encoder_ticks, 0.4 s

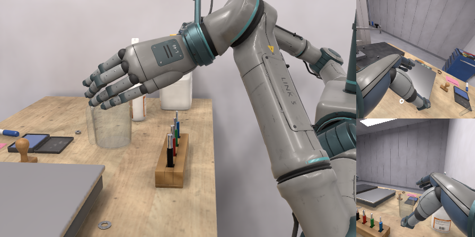R joints 130 73 82 112 -33 -41 27, 493 -99 270, 9 79 -60, 80 30 52, 93, tips 15 -10 122, 21 103 119, 4 105 123, -13 105 119, -28 101 98. L joints 142 102 96 127 -69 -115 139, 414 417 258, 76 -30 -58, -38 -92 -3, 93, tips 15 10 122, 21 -103 119, 4 -105 123, -13 -106 119, -28 -102 98. Torso joints 655. Camera 71 908 381, 41 -86 -30, -90 -43 0
3531,2884,2978,3321,1668,1577,2361,93,15,-10,122,21,103,119,4,105,123,-13,105,119,-28,101,98,3666,3206,3138,3493,1260,738,3629,93,15,10,122,21,-103,119,4,-105,123,-13,-106,119,-28,-102,98,655

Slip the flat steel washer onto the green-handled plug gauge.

3531,2884,2978,3321,1668,1577,2360,93,15,-10,122,21,103,119,4,105,123,-13,105,119,-28,101,98,3648,3138,3149,3474,1300,603,3598,93,15,10,122,21,-103,119,4,-105,123,-13,-106,119,-28,-102,98,655
